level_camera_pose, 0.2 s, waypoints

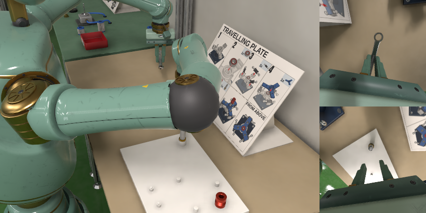R 73 519 706, -1 100 0, 99 1 10, 38. L 1 541 1156, -1 100 0, -100 -1 -5, 12. Base. Camera 640, 0 56 83, 100 0 0
R518630427499600500599501510038 L500635539499600500400499495012 B500500500

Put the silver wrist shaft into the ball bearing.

R518631430500600500599500510038 L503636546500600501402500480000
